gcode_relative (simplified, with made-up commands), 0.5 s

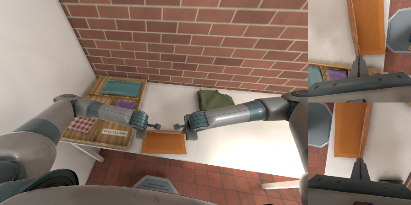R 466 -136 911, 26 3 -96, 96 11 27, 3. L 438 117 908, 26 3 -96, -96 -10 -27, 3. Base. Head 8 50. Camera 132 11 1577, 63 9 -77, 14 -99 0

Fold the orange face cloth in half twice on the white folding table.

T1 G91 G1 X-34.6 Y-1.9 Z-32.8 A0.5 B-4.4 C0.1 S0.6
T2 G91 G1 X-35.0 Y-4.0 Z-30.6 A0.7 B-4.4 C0.0 S0.7
